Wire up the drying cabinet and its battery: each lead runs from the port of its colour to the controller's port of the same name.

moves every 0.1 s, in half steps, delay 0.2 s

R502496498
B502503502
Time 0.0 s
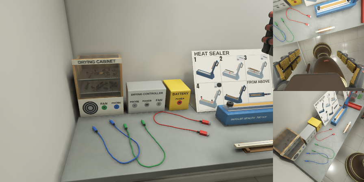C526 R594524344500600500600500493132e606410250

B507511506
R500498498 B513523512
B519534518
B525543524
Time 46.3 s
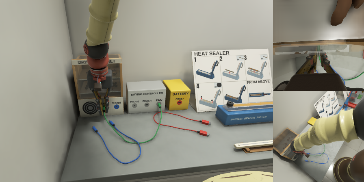C526 R466600410498599515599500513010e506456337

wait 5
R501496504
R501496502
hold
R502496500
R502496499
hold
R503496497
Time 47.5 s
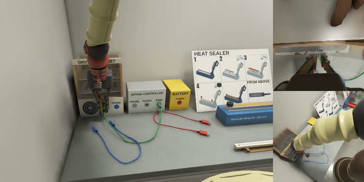C526 R466600411498599516599500513010e506456337

hold
hold
hold
hold
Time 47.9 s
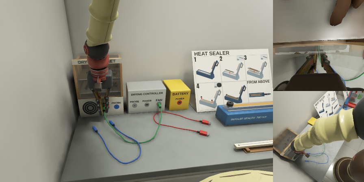C526 R466600411497599516599500513010e506456337

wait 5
R503496497500500500514
R503496497500500500510
hold
hold
hold
R500496498
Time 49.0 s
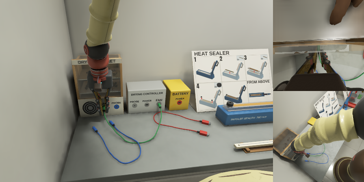C526 R466600410498599516599500513014e506456337

hold
hold
hold
R503488495
R504478491500498500500
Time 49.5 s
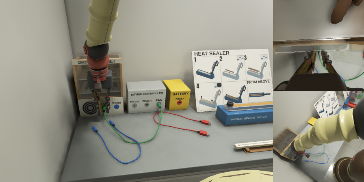C526 R466600410498599516599500513020e506456337

R506472485
R506474483500496502500
R510480482498490501500
R516490483498486500500
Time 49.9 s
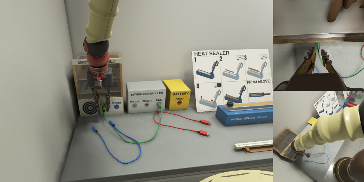C526 R467596408497599516599501515020e507452334

R527498482498480500500
R537502482498476500500
R546506480498474500500
R547506484498474500500
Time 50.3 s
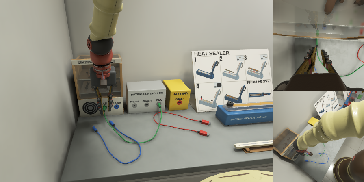C526 R470596405495599515597501526020e509450333

R536508486498474500500
R526512488498474500500
R515520487498476500500
R509522490500478500500
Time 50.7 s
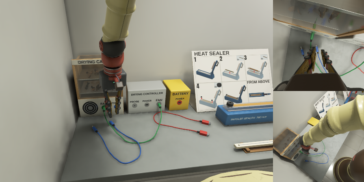C526 R478598402493599512590501543020e514448333

R504522491500482500500
R500518492500488500500
R494514492500494500500
R489510493
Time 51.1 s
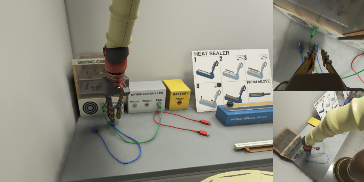C526 R479603401492599511583501556020e514451335

R493504494
R499500496
R503498497500500500500
hold
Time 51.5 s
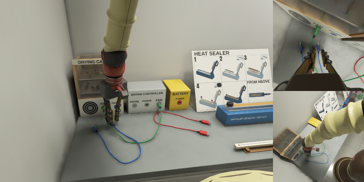C526 R478605400492599511582501557020e513453336

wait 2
R501500496
hold
R503502495500498500500
R503500495
R504502493
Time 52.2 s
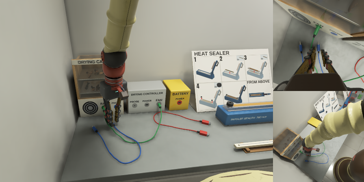C526 R478606400492599510582501557020e512453336

R503502495
R503504495
R503504497500498498500
R503504497
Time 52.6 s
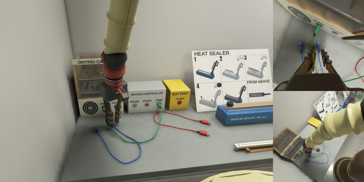C526 R478607399492599510582501558020e512454336

R502504499
R502504499
R500502498
R500502498
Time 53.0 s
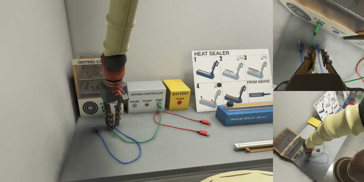C526 R478609398493599510581500559020e512455337

R502502499
R503502497
R502502499
R502496499
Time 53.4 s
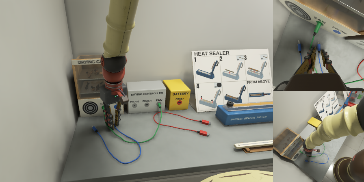C526 R478610398493599510581500559020e511455337

hold
hold
hold
hold
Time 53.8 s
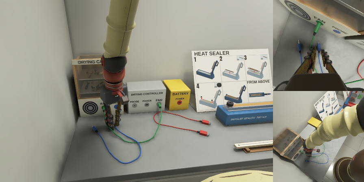C526 R478610398493599510581500559020e511455337

hold
R502496499500500500480
hold
hold
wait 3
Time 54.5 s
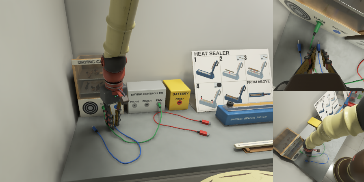C526 R478610398493599510581500559018e511455337

hold
hold
hold
hold
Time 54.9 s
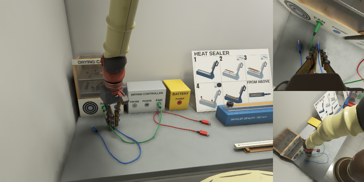C526 R478610399493599510581500559011e511455337

hold
R502496500
hold
hold
